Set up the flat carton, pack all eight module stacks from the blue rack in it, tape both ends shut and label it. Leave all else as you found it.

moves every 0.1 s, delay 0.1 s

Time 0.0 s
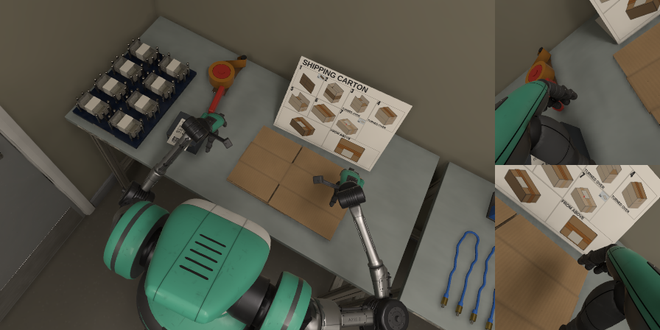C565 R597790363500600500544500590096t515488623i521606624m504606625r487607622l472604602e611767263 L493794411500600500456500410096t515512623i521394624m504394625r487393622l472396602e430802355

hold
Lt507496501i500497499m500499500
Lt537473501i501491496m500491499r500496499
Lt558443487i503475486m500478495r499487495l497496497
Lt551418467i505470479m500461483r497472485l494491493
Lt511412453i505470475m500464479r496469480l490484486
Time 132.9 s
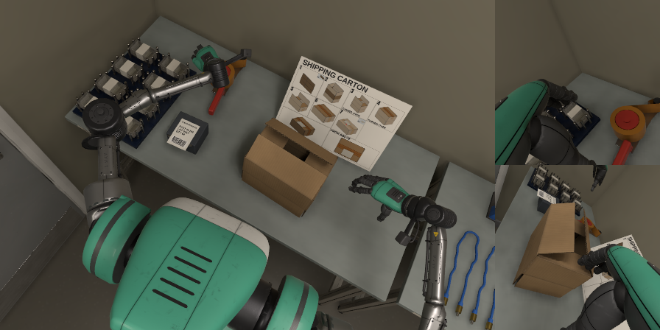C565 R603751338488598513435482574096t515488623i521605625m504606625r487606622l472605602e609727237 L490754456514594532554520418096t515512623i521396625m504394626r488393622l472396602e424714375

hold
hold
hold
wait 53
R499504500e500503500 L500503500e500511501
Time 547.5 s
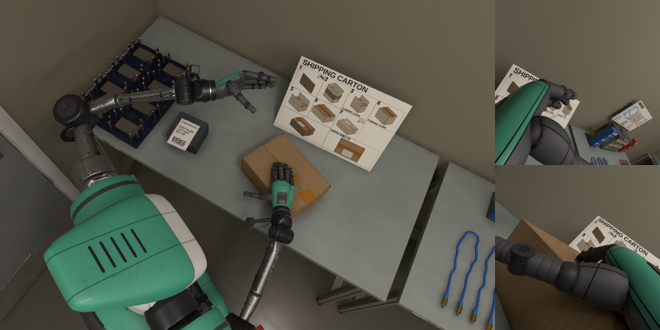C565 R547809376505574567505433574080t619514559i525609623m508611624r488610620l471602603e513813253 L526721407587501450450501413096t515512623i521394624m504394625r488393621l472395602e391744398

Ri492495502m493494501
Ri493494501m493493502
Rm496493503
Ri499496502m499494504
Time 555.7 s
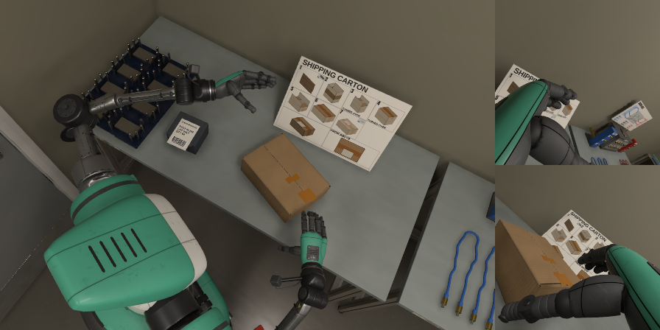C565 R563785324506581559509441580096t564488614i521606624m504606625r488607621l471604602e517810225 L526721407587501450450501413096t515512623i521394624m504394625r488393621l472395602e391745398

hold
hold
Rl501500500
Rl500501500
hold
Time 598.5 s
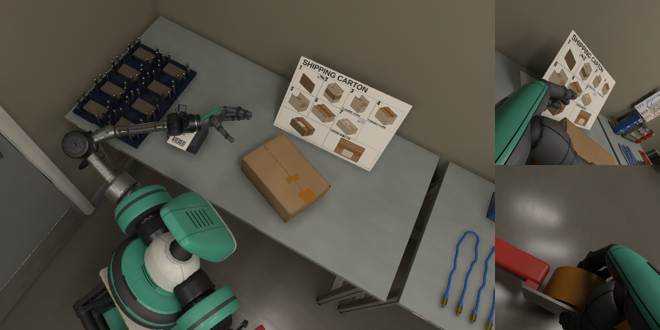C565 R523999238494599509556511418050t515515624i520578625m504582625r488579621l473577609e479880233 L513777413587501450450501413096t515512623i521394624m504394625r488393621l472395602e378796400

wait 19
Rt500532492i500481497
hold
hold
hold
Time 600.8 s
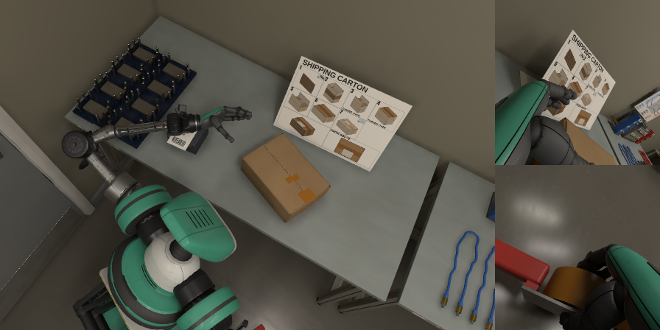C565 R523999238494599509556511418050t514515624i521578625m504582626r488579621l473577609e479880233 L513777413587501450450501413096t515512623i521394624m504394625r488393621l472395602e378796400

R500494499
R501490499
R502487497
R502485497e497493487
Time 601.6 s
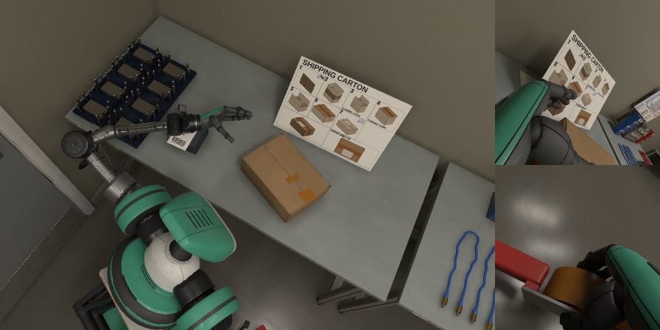C565 R524998237494599509556511418050t514515624i521578626m504582626r488579621l473577609e476876227 L513777413587501450450501413096t515512623i521394624m504394625r488393621l472395602e378795400

R501487497
R501490500
hold
hold
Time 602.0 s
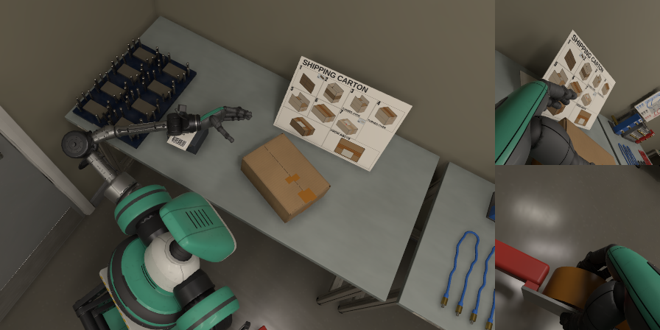C565 R524993236494599509556511418050t514515624i521578626m504582626r488579621l473577609e474873224 L513777413587501450450501413096t515512623i521394624m504394625r488393621l472395602e378795400

R500499499
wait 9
Rt502532492i500481496m500488497r500498501l499499500
hold
hold
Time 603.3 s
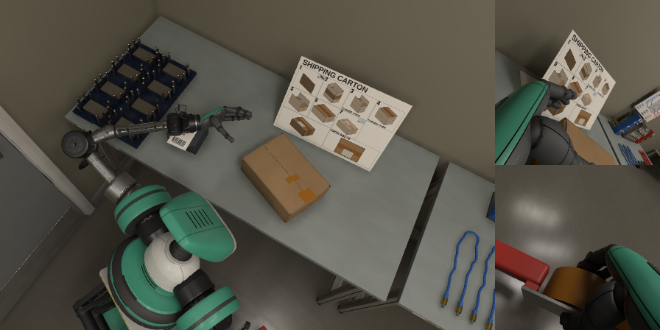C565 R524993236494599509556511418050t514515624i521578626m504582626r488579621l472577609e474873223 L513777413587501450450501413096t515512623i521394624m504394625r488393621l472395602e378795400

hold
Rr500497499l501498500
hold
hold
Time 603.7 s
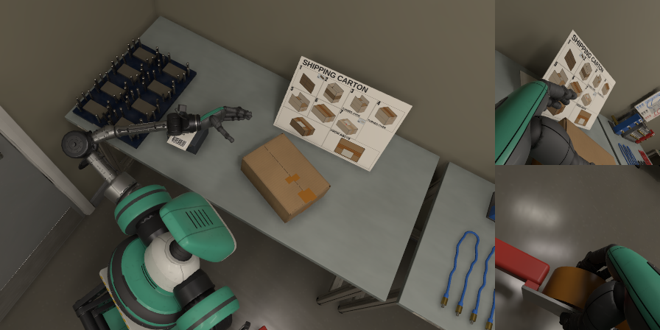C565 R524993236494599509556511418050t514515624i521578626m504582625r488578622l472577609e474873223 L513777413587501450450501413096t515512623i521394624m504394625r488393621l472395602e378795400

hold
hold
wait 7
R501491499
R501483498
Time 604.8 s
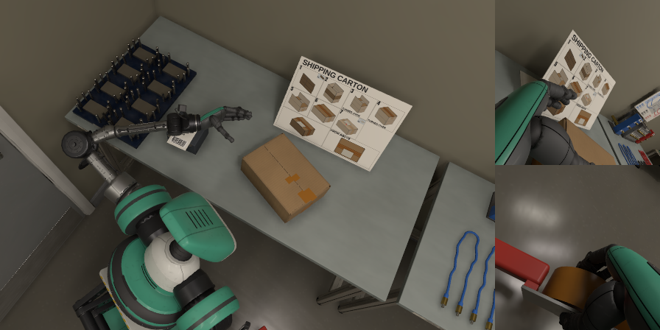C565 R524993236494599509556511418050t515514624i521578626m504582625r488578621l472577609e474873223 L513777413587501450450501413096t515512623i521394624m504394625r488393621l472395602e378795400

R502475496
R503471496e495484482
R503469496
R503468495
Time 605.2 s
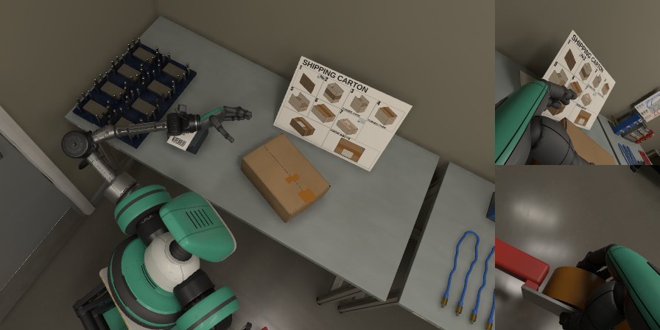C565 R525983235494599509556511418050t515514624i521578626m504582625r488578621l472576609e472868218 L513777413587501450450501413096t515512623i521394624m504394625r488393621l472395602e378795400

R503468495
R504468496e497482484
R504468496
R504469496
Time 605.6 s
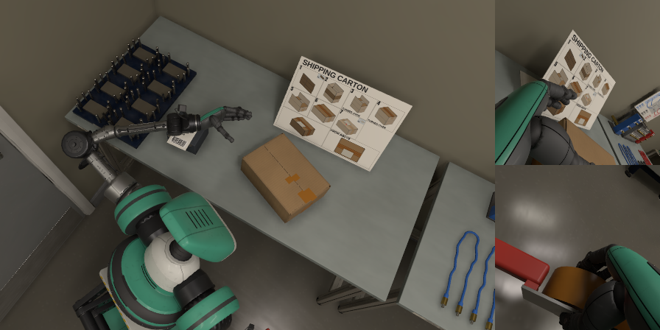C565 R527970233494599509556511418050t515514624i521578626m504582625r488578621l472576609e469860211 L513777413587501450450501413096t515512623i521394624m504394625r488393621l472395602e378796400

R503474497
R502481497e500489492
R501489499
hold
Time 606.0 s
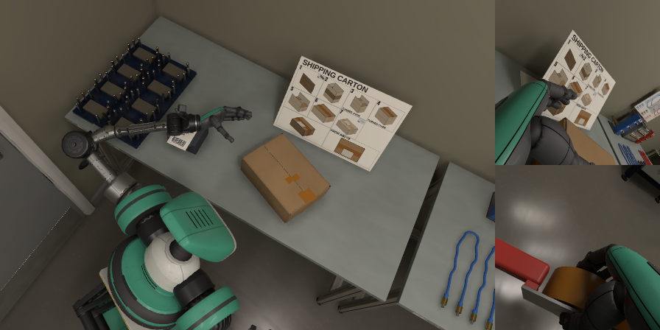C565 R528960231494599509556511418050t515514624i521578626m504582625r488578621l472576609e468854207 L513777413587501450450501413096t515512623i521394624m504394625r488393621l472395602e378796400

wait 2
R500499500
hold
R501497499e495500503 L499497500e499496499
R502492499500500499500e486498509 L498491499e498490499
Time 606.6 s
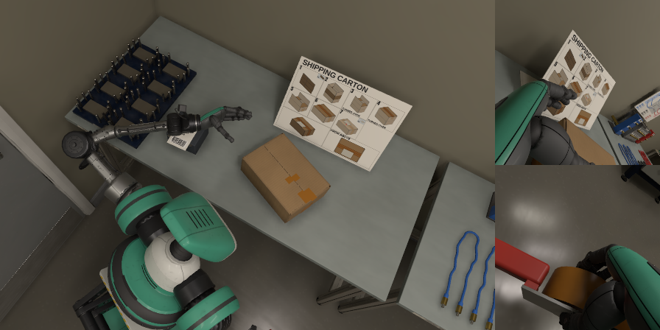C565 R528960232494599509556511418050t515514624i521578626m504582625r488578621l472576609e468853206 L513777413587501450450501413096t515512623i521394624m504394625r488393621l472395602e378796400

R502486500e480495513 L497484498501500499500e497482499
R501480501e479491515 L496479498e496474498
R501476501e480488515 L497476499e497468498
R501472500500500499500e480485514 L498472500e498466499
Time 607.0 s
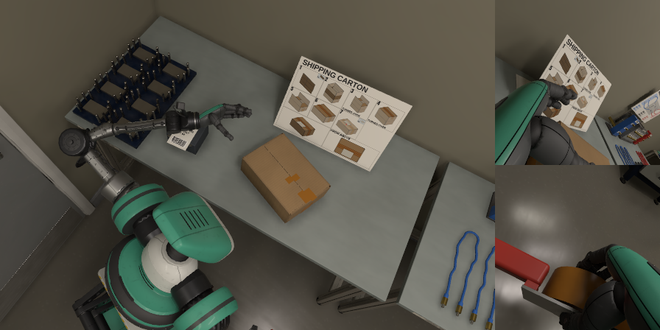C565 R529955232495599509556510418050t515514624i521578626m504582625r488578621l472576609e462851211 L512771412587501450450502413096t515512623i521394624m504394625r488393621l472395602e377790400

R500472500e482484512 L499472500e499469501
R500475500e486484510 L499476500e498468500
R500476500e489484510 L499477500e498468499
R500476500e490483509 L499477501e499474502
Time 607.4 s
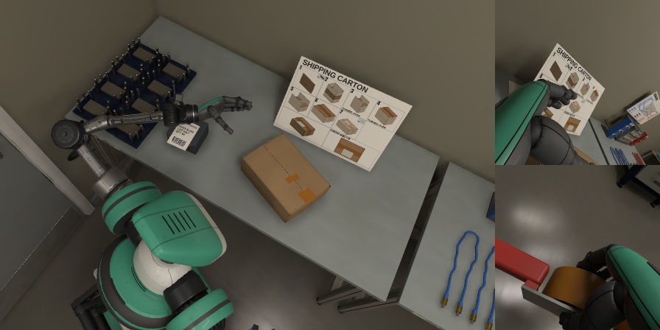C565 R529946232496599509557510418050t515514624i521578626m504582625r488578621l472576609e455845216 L512761412587501450450502413096t515512623i521394624m504394625r488393621l472395602e376777400

R499478500e492483508 L499479501e499483505
R500478500e493483508 L499479501e500487506
R500476500e492482508 L500478501e501489507
R500477500e493482508 L500479500e501489506
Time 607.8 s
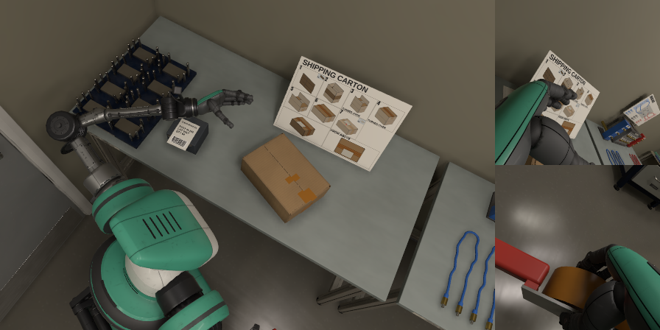C565 R529935232496599509557510418050t515514624i521578626m504582625r488578621l472576609e451838219 L512750412587500450450502413096t515512623i521394624m504394625r488393621l472395602e376768401

R500477500e494482508 L500479500e501488505
R500477500e494482508 L500478501e501487504
R499476499e494481508 L500478501e502487503
R499477499e494481508 L500479501e502487503
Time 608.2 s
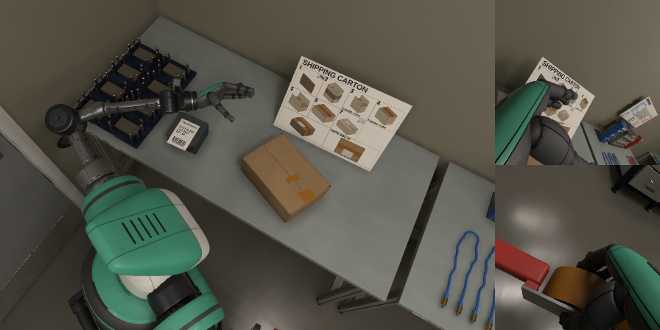C565 R529926232496599509557510418050t515514624i521578626m504582625r488578621l472576609e448831223 L512741412587501450450502413096t515512623i521394624m504394625r488393621l472395602e377763404

R499478499e495481508 L500479501e502486502
R499477500t502532492i499481496l502499500e495481508 L500480501e502486502
R499477499e495481508 L500479501e502486501
R499476500500501501500e495482509 L501479501e503487501
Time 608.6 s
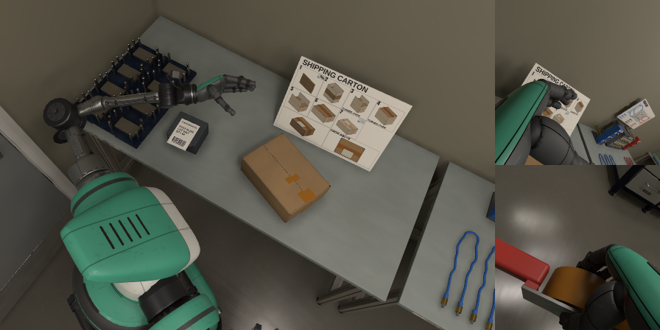C565 R529917232495599509557510418050t515514624i521578626m504582625r488578621l473576609e446823226 L512732412587501450450502413096t515512623i521394624m504394625r488393621l472395602e378758405

R499478500e495482510 L501481501e503488501
R499478499l499500500e495482511 L501480501e503488501
R499481499e496482512 L501484501e502487500
R499484500e498483513 L500487501e501486499
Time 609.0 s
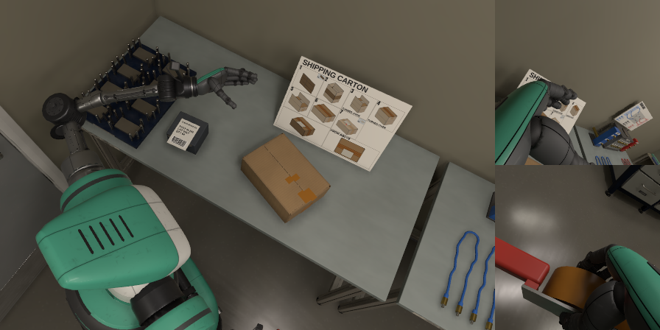C565 R528908231495599509556511418050t515515624i521578626m504582625r488578621l474577609e444815230 L513724412587501450450502413096t515512623i521394624m504394625r488393621l472395602e379753405

R499490499e499488513 L500493501499500501500
R499495499499500500500e498495512 L501498501
hold
hold
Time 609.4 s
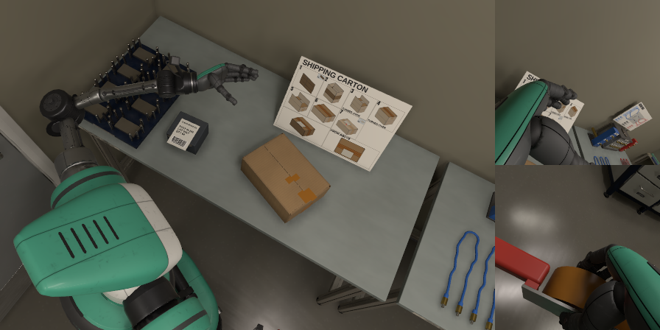C565 R528904231495599509556511418050t515515624i521578626m504582625r488578621l473577609e444810235 L513721412587501450450501413096t515512623i521394624m504394625r488393621l472395602e380749405

hold
hold
hold
hold
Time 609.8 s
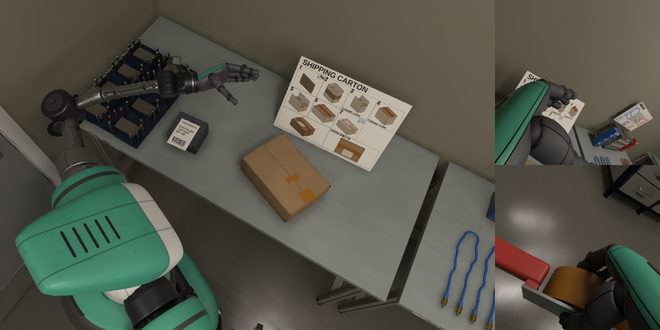C565 R528905231494599508556510418050t515515624i521578626m504581625r488578621l473577609e444811236 L513721413587501450450501413096t515512623i521394624m504394625r488393621l472395602e380749405

hold
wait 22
Rr501498500l499499500
hold
hold
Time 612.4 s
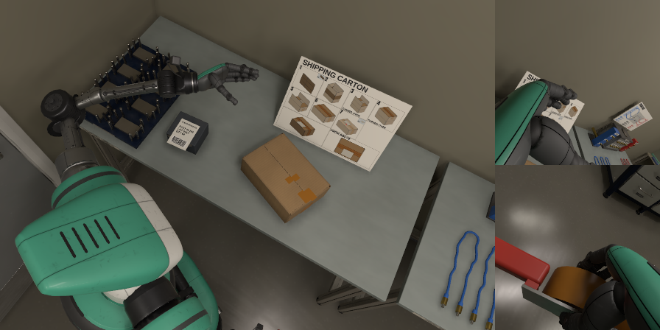C565 R528904231495599508556510418050t515515624i521578626m504581625r488578621l472577609e443811236 L513721413587501450450501413096t515512623i521394624m504394625r488393621l472395602e380749405

hold
Rt501532492m499490498l500498500
hold
hold
hold
hold
hold
hold
hold
hold
hold
hold
hold
Rl501498500
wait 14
R504491501500497500500e501499490
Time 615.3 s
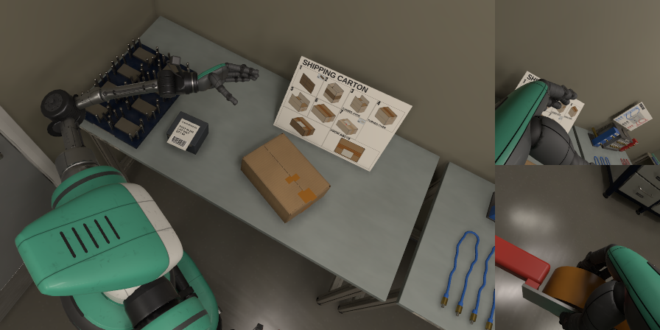C565 R528904231495599508556510418050t515515624i521578626m503581625r488578621l472576609e443811236 L513721413587501450450501413096t515512623i521394624m504394625r488393621l472395602e380749405

R510483502500495500500e503497479
R515475504499492499500t500532492m501490498r500498500e507495469
R519470505499491499500e512493464
R520467506499490499500e516492461
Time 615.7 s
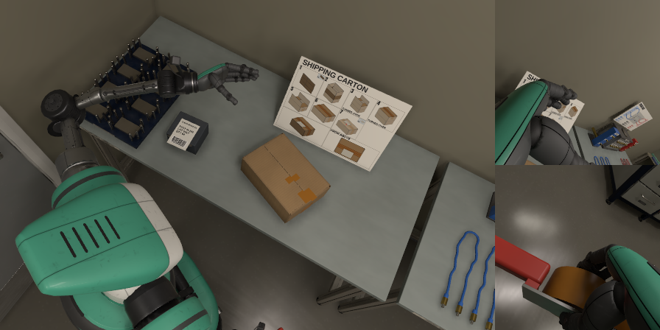C565 R532899232495600507561509421050t515515624i521578626m503581625r488578621l472576609e445810229 L513721413587501450450501413096t515512623i521394624m504394625r488393621l472395602e380749405

R520466507499491499500e520491460
R519467508499491499500e521491465
R520467507499490499500
R520468507499490499500
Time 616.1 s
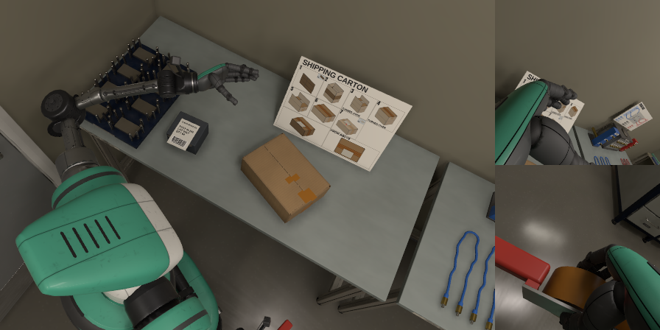C565 R540886235495600505571507430049t514515624i521578626m504581625r488578622l472576609e452806213 L513721413587501450450501413096t515512623i521394624m504394625r488393621l472395602e380749405

R520468507499491499500m500493499r500497500l501498500
R521467507499491499500e515496488
R521466507499491499500
R520466507499490498500
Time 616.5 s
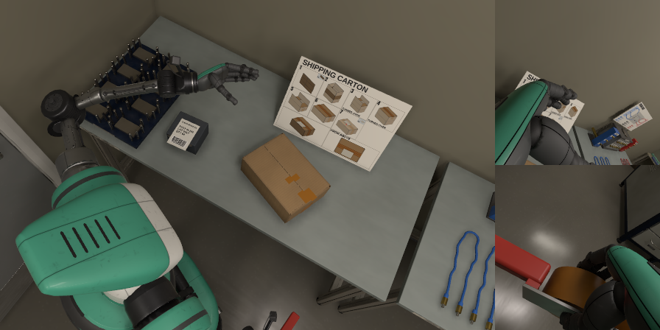C565 R548873237496600503580504440049t514515624i521578626m505579624r488577622l473576609e458805208 L513721413587501450450501413096t515512623i521394624m504394625r488393621l472395602e380749405

R520466507499489498500
R520467506499489497500e517493487
R521468506500489497500
R521469505500489497500
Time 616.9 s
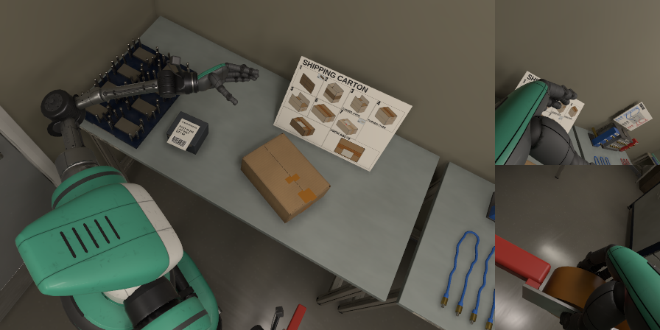C565 R556861240498600501587502451049t514515624i521578626m505579624r488577622l473576609e464802203 L513721413587501450450501413096t515512623i521394624m504394625r488393621l472395602e380749405

R522468505499489497500
R522467506499489497500
R522467507499489497500
R520468507499488497500e521491490
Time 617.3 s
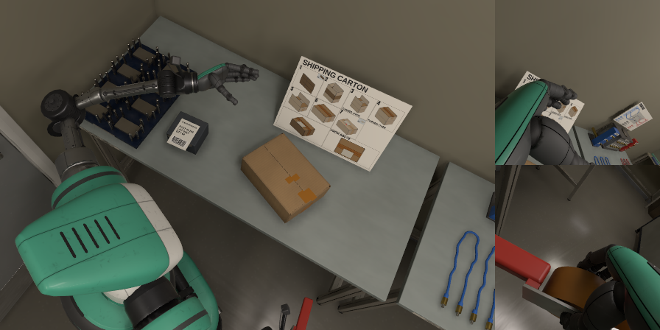C565 R565849242502600500594498466049t514515624i521578626m505579624r488577622l473576609e472800199 L513721413587501450450501413096t515512623i521394624m504394625r488393621l472395602e380749405

R519468509499488497500
R518467510500489497500
R516466511500489497500
R514467512499488497500e519488493
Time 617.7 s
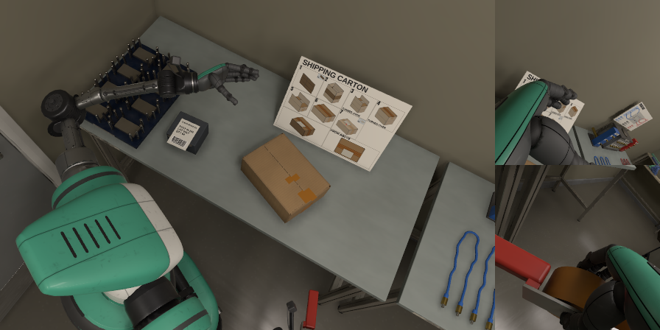C565 R574834246507600500598493484049t514515624i521578626m505579624r488577622l473576609e480797196 L513721413587501450450501413096t515512623i521394624m504394625r488393621l472395602e380749405

R512467513499487497500
R510467515500487497500
R508467516500486497500t502532492m499494500r500496499l501499500
R507466516500486497500
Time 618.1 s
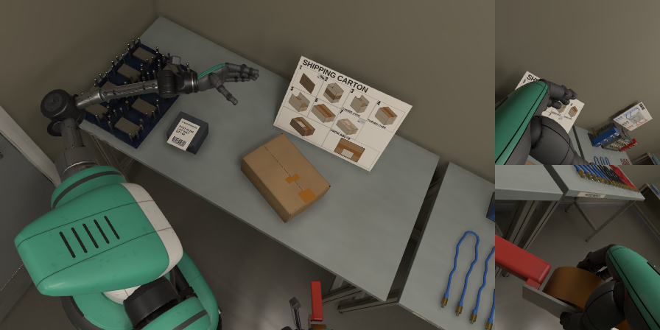C565 R580821251511599500599489502049t514515624i521578626m505579624r488577622l473576609e488792194 L513721413587501450450501413096t515512623i521394624m504394625r488393621l472395602e380749405

R506466516500486497500
R507466516500486497500
R506469516500487498500e520486496
R504479510501492499500
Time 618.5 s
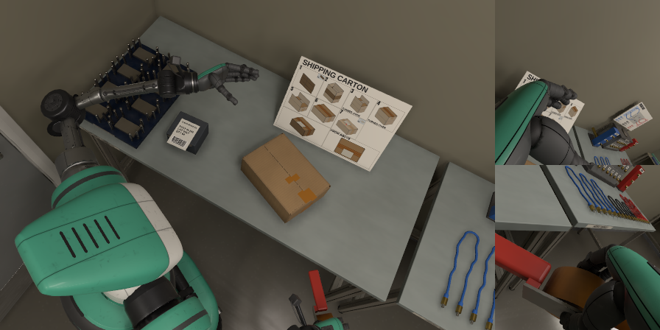C565 R582810257514599502597486520048t514515624i520578626m504579625r488577622l473576609e495788192 L513721413587501450450501413096t515512623i521394624m504394625r488393621l472395602e380749405

hold
hold
R500498500500500499500
hold
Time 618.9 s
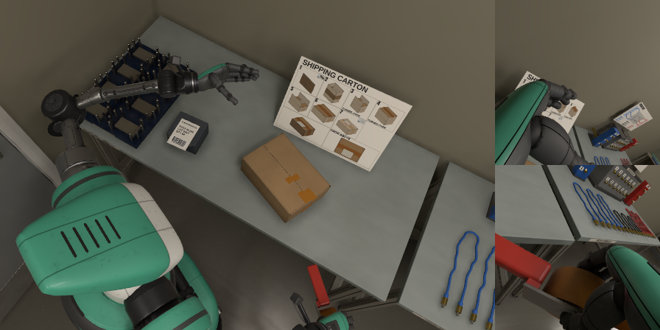C565 R584803261515599504594485529048t514515624i520578626m504579625r488577622l473576609e499785192 L513721413587501450450501413096t515512623i521394624m504394625r488393621l472395602e380749405

Rt502532492l499499500
hold
hold
R502489505500495499500
R505477512500490498500
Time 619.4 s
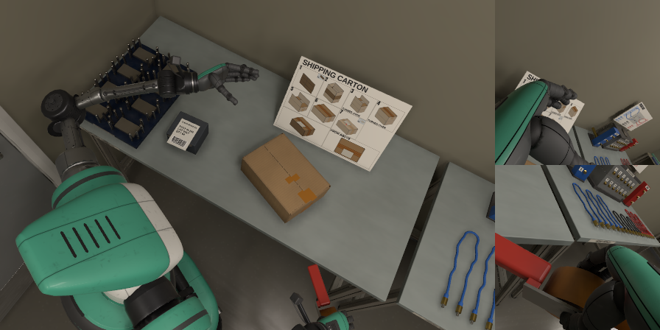C565 R584803261515599504594484529048t514515624i520578626m504579625r488577622l472576609e499785192 L513721413587501450450501413096t515512623i521394624m504394625r488393621l472395602e380749405

R508469516500487498500
R508469518500486498500
R508469519500486497500
R507470520500486497500i501481496l500498500
